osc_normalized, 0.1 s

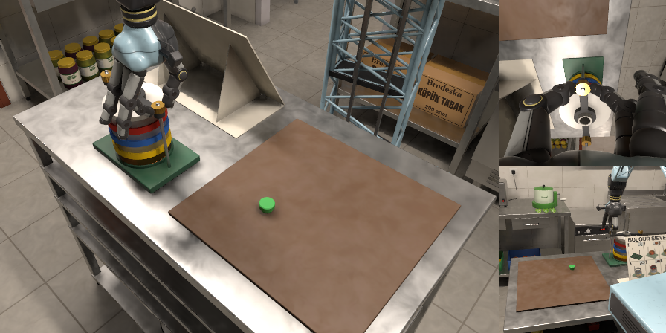R 825 -162 201, -1 1 -100, 96 -28 -1, 22, tips 0 -23 175, 30 98 175, 0 22 177, -30 101 174. Base. Camera 1326 393 718, -60 -40 -69, -55 84 -1

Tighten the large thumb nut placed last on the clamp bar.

[0.000, 0.000, 0.000, 0.002, 0.007, -0.228, 0.91, 0.000, 0.000, 0.000, 0.000, 0.000, 0.000, 0.000, 0.000, 0.000, 0.000, 0.000, 0.000, 0.000, 0.000, 0.000]
